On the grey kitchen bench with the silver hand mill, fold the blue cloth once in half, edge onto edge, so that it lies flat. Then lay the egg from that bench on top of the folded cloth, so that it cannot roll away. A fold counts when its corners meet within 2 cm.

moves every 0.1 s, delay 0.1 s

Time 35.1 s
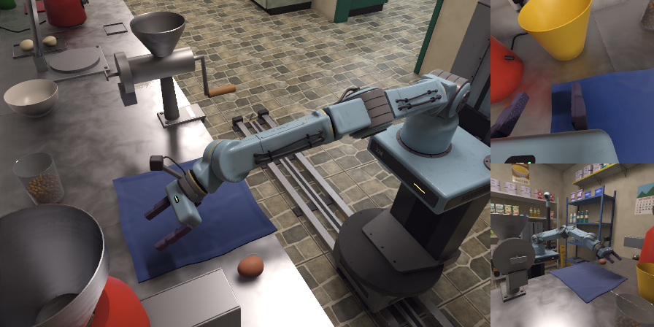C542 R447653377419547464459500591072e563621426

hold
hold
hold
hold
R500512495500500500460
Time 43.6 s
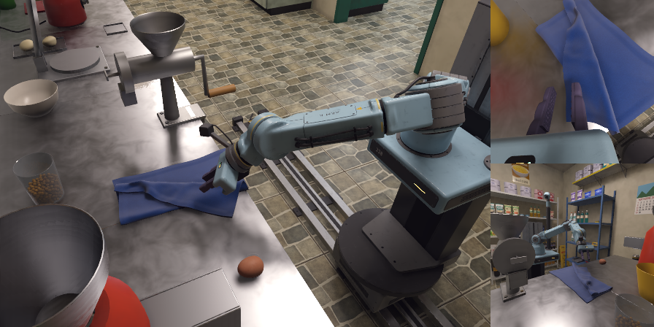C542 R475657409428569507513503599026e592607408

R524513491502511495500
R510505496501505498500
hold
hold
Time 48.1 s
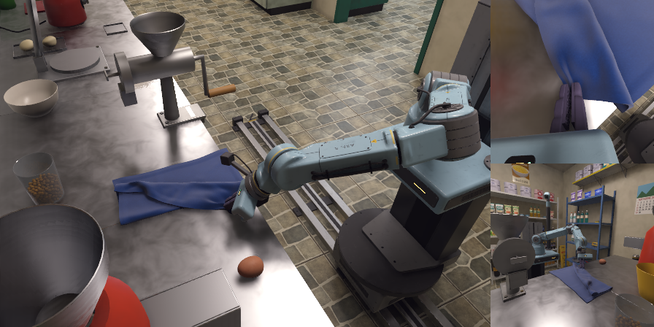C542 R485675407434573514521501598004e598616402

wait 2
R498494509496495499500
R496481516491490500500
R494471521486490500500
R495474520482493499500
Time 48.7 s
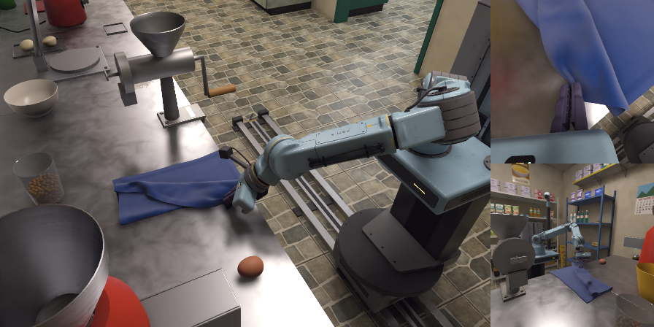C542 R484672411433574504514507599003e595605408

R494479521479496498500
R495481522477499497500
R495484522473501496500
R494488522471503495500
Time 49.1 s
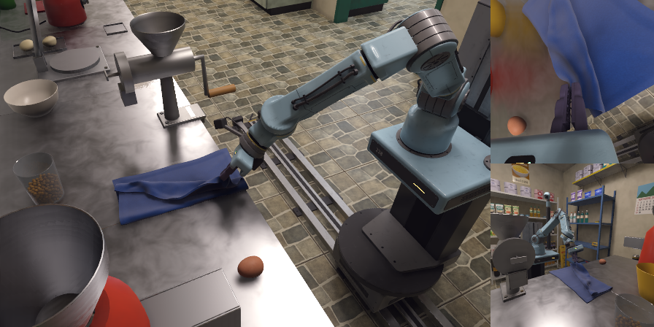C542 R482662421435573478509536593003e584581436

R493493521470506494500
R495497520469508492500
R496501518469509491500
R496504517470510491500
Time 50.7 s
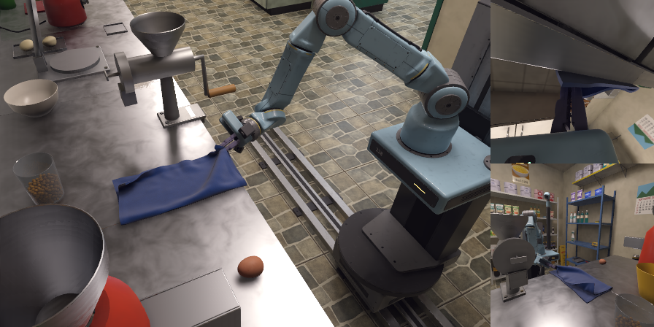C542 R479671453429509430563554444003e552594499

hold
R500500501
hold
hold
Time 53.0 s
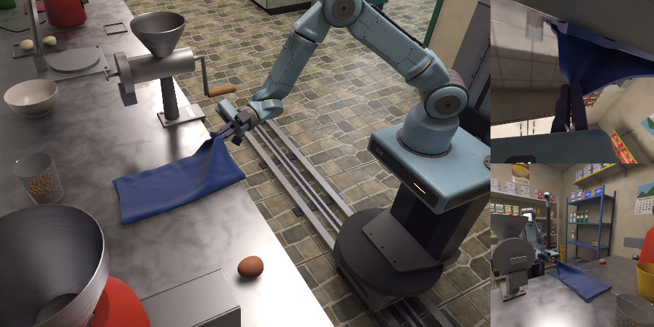C542 R477661453429507430564550441003e556588499

R502521512
R501520509
R501518507
R501511504
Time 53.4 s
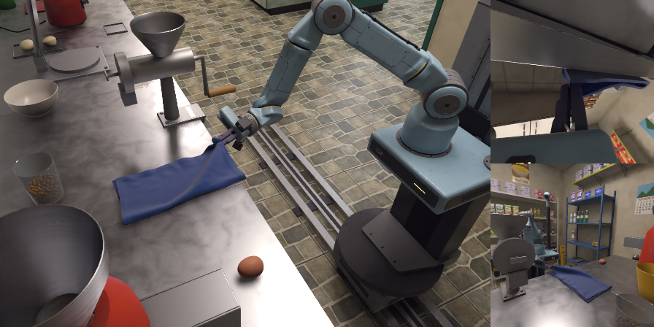C542 R477670458429507430564550441003e553595502

R500503501
hold
hold
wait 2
R486497502
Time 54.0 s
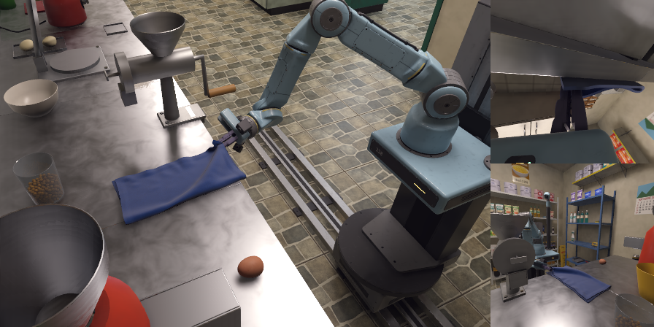C542 R477672458429507430564550441003e552597503

R475495505
R490499507
R512502509
R523502510
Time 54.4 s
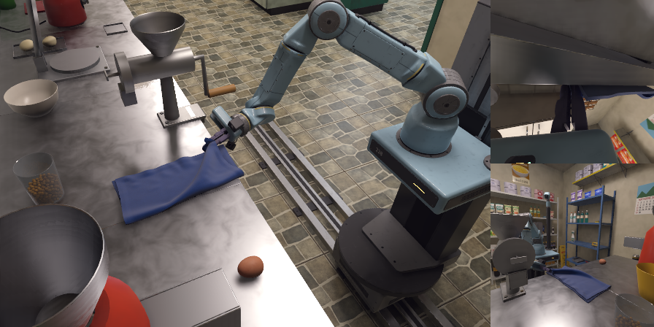C542 R473671461429507430564550441003e551598503

R522502510
R513501506
hold
hold
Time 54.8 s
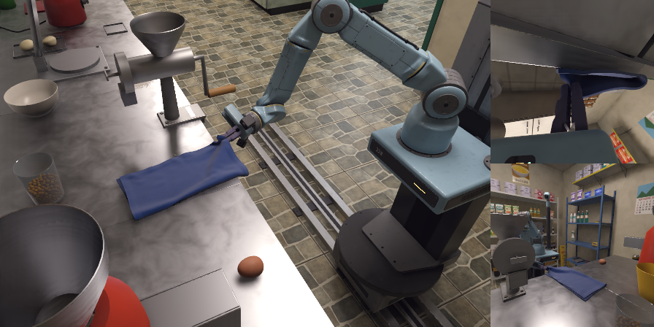C542 R480672464429507430563550441003e553596507

R500500500
hold
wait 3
R498494492511496505500
R496488484523492510500
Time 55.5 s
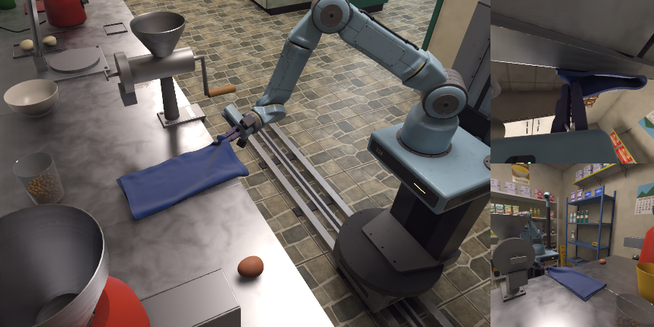C542 R480672464430508429564552443003e553596507

R496485480527491512500
R496487482527491512500
R498489483527491512500
R500490482527490512500
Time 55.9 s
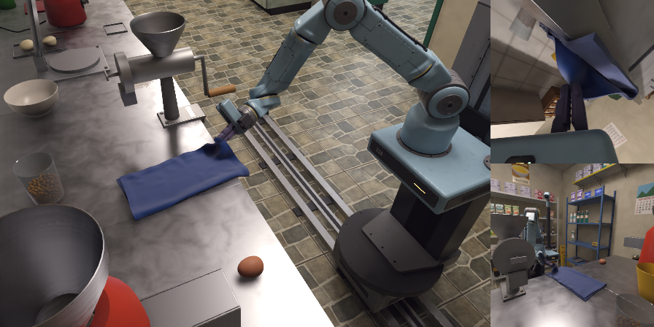C542 R478666456437525427557579478003e557587493

R501490482527489512500
R502492484526490512500e514487467
R503493485526490512500
R503493484527489512500
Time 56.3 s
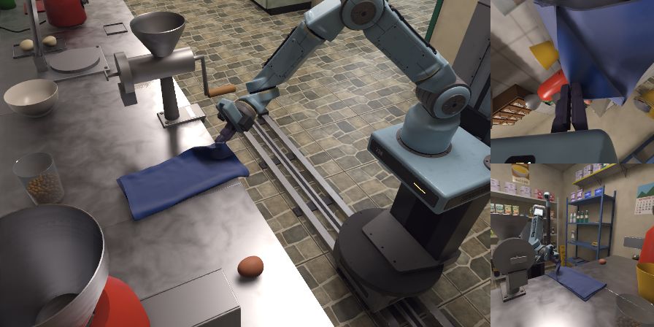C542 R479662448441543431541589521003e563580479

R503494485527489511500
R504496484527489511500
R505497483527490511500
R505499482528490511500
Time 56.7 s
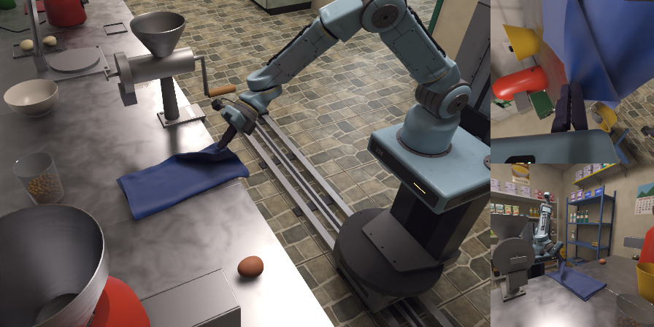C542 R480660441443559443519577561003e570576466

R506502481528491510500
R507504479528492509500
R510509476529494509500e522506456
R511514474529496508500e523511452
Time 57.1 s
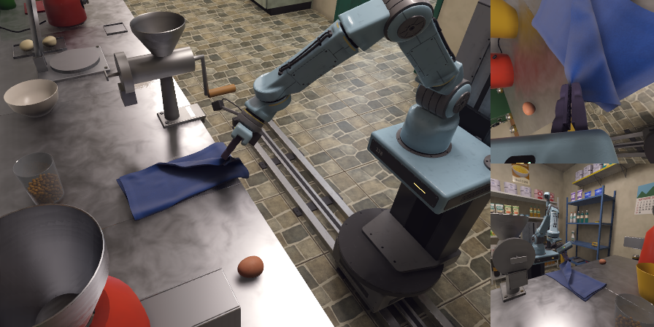C542 R483660432439571463500546589003e578575451

R511519475526499506500e521517452
R510520477522502504500e522525448
R509520480517505502500e525536442
R508520482512508501500e527546439
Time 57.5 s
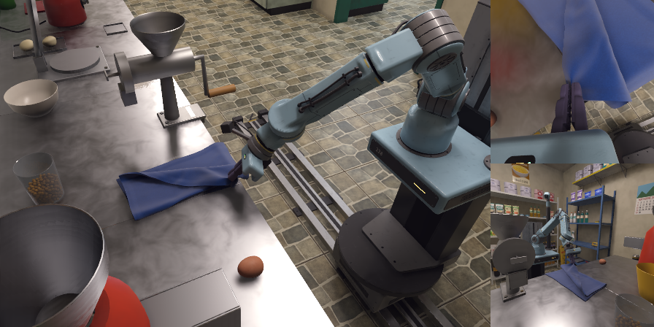C542 R487668422434574490497511599003e587582430

R507518487509509501500e525549447
R504511493505506500500
R502505497502503500500
hold
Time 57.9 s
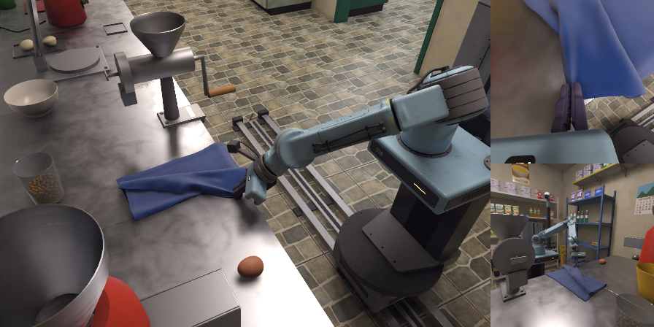C542 R490674417433574504507500600003e597599410

hold
hold
hold
R500502500500500500510
R500502500500500500517
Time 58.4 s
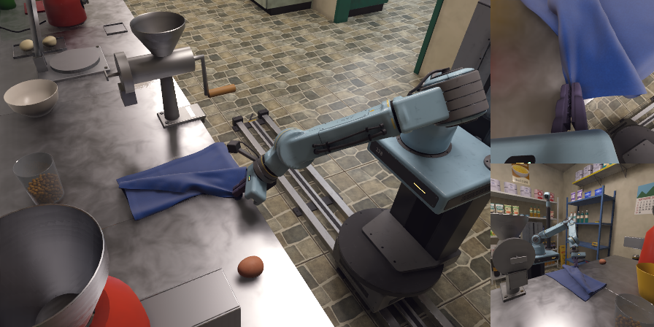C542 R490674417433574505507500600003e597600409

R500500500
R499494500500500500511
R492477500500499501500
R483462501500497503509
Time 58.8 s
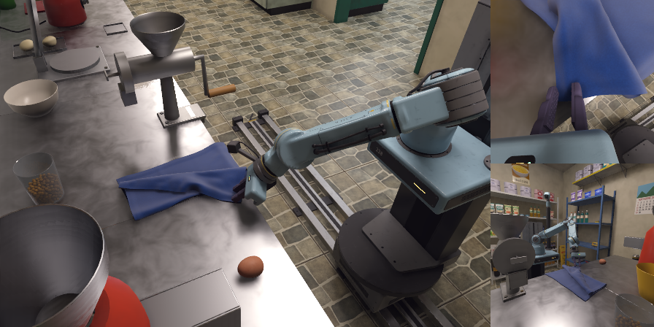C542 R490674417433574505507500600026e597600409

R467465505499494506500
R453480508499492508508
R446488510499491510500
R446490509499490510506
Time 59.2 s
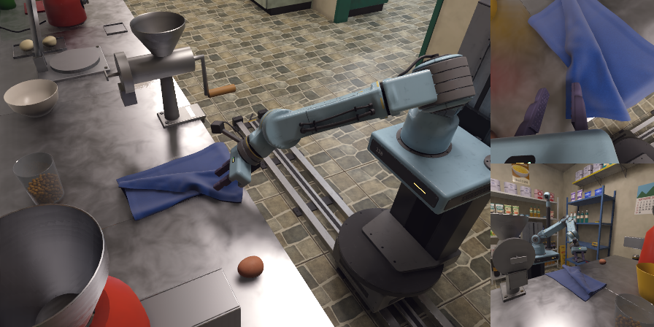C542 R476660419427569499499501600041e590596416

R445493510499491510500
R444498510499491510504
R444503510499492509500
R446505510499493507503
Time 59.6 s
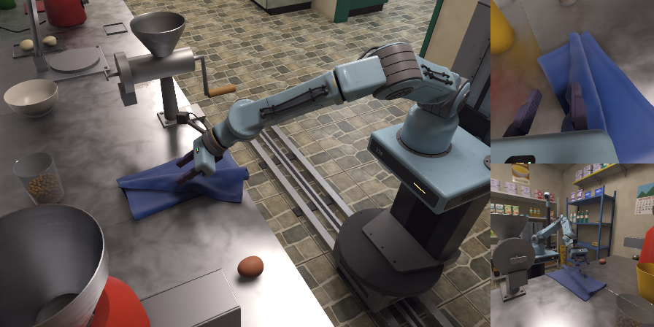C542 R453658423419557488486501599051e570599432

R449507508499494506500
R454506508499494506500
R466504506499495505500
R482503503
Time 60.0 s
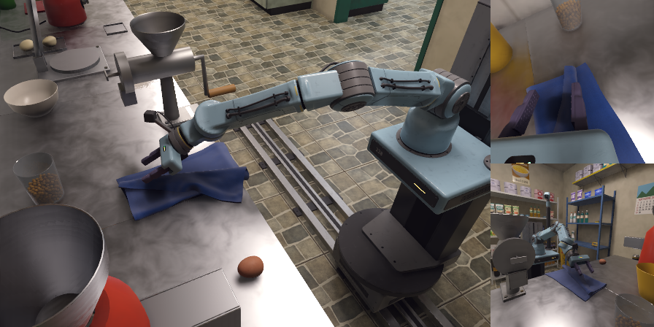C542 R431660427415549480477500597054e554616443

hold
hold
hold
hold
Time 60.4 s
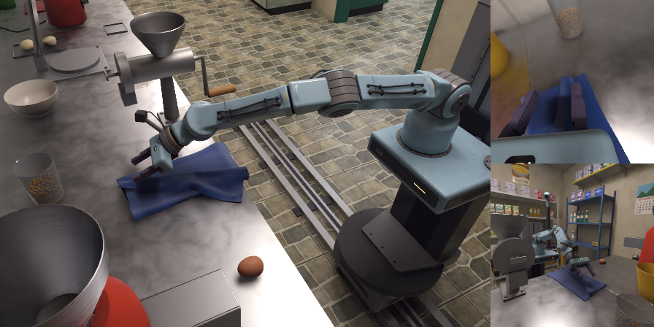C542 R427660428415547478474500597054e550621446

R494514498500501500495
R489526496500502500494
R490529496
R496520498
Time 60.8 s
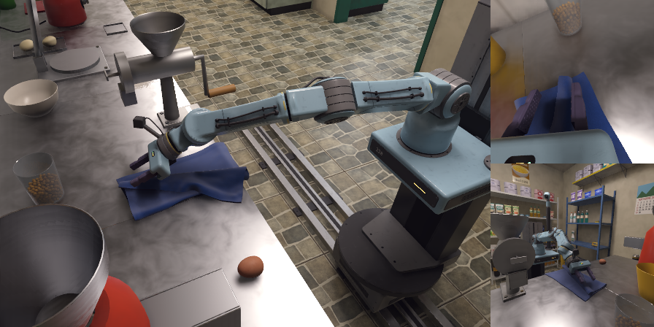C542 R424666427415548479476500597048e548629447

R499511500
hold
hold
R500499500500500500490
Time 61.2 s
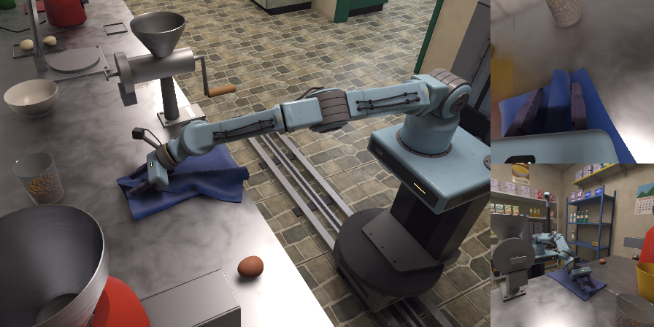C542 R423672426414547479476500597048e547634448

hold
hold
hold
hold
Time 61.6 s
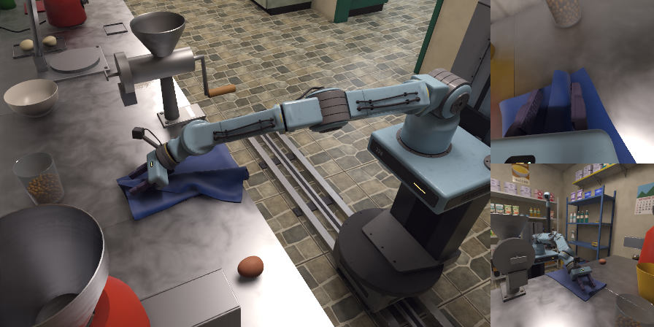C542 R423672426414547479476500597045e547634448

hold
R500500500500500500490
hold
hold
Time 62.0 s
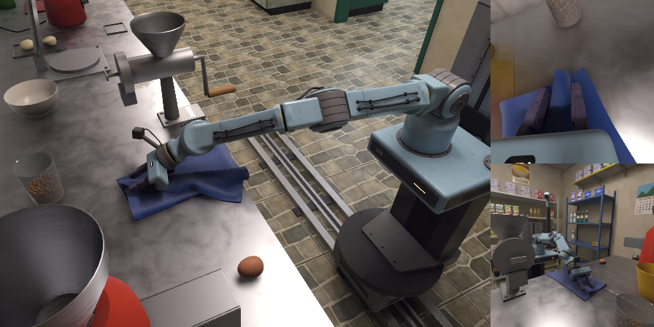C542 R423672426414547479476500597032e547634448

hold
R500500500500500500490
hold
hold
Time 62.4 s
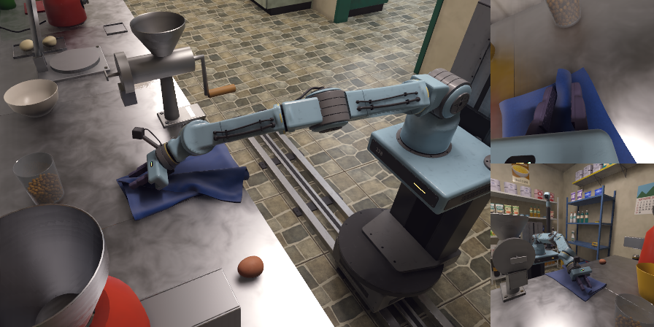C542 R423672426414547479476500597022e547634448

hold
R500500500500500500491
hold
hold
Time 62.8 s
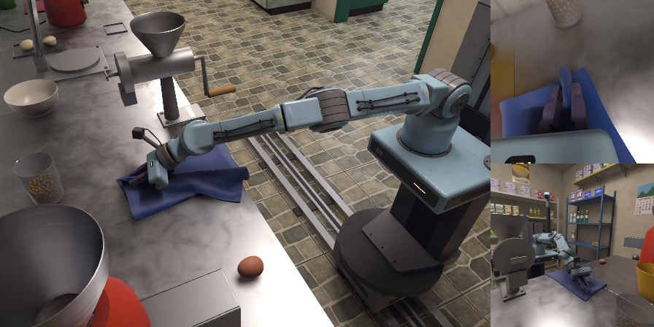C542 R423672426414547479476500597012e547634448

hold
R500500500500500500491
hold
hold
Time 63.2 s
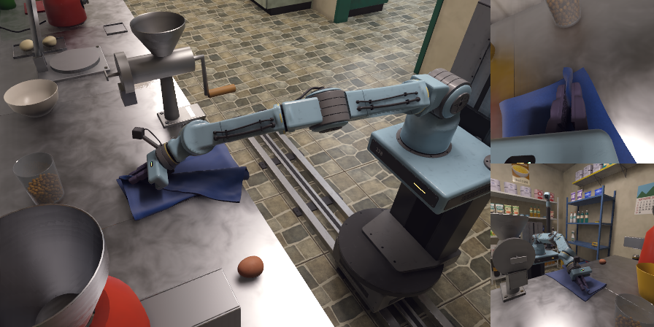C542 R423672426414547479476500597006e547634448

hold
hold
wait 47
R499489496499499502500
R498479493499498504500
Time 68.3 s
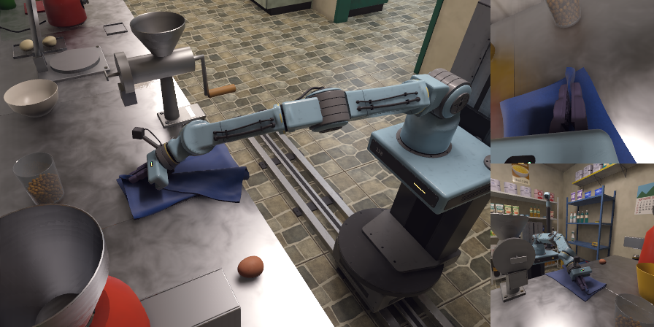C542 R423672426414547479476500597004e547634448

R496480492499498504500
R494487492499498504500
R493501497499498503500
R494512502
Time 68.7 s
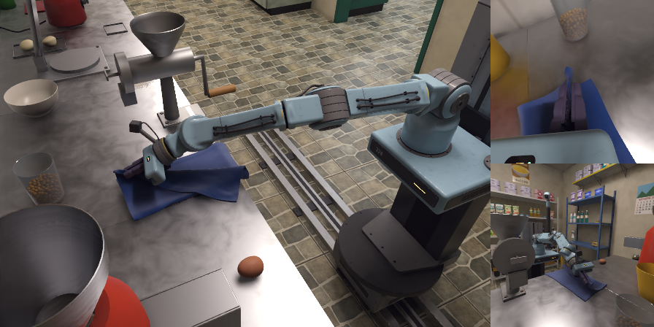C542 R422664423412542476474500596004e546634449

R495517504
R497514503
R499508502
hold
